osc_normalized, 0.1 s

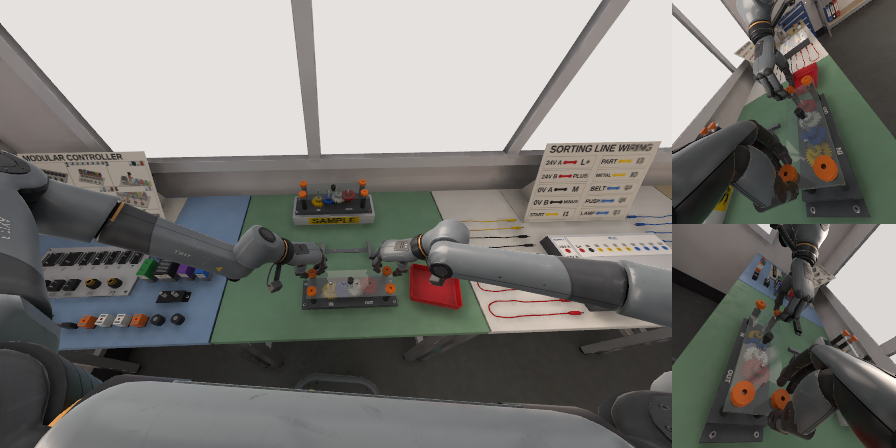R 443 -129 903, 0 0 -100, 33 94 0, 33, tips 17 21 124, 26 71 125, 6 71 125, -13 40 61. L 423 93 903, 2 1 -100, -49 87 0, 20, tips 17 -27 124, 25 -65 124, 6 -63 124, -13 -41 63. Base. Camera 125 5 1508, 62 4 -78, 6 -100 0

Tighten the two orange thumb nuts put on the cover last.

[0.000, 0.000, 0.000, -0.001, 0.001, 0.241, 0.30, 0.000, 0.000, 0.000, 0.000, 0.000, 0.000, 0.000, 0.000, 0.000, 0.000, 0.000, 0.000, -0.002, -0.003, 0.002, 0.001, -0.002, -0.235, 0.89, 0.000, 0.000, 0.000, 0.000, 0.000, 0.000, 0.000, 0.000, 0.000, 0.000, 0.000, -0.008, 0.000, 0.000, 0.000]
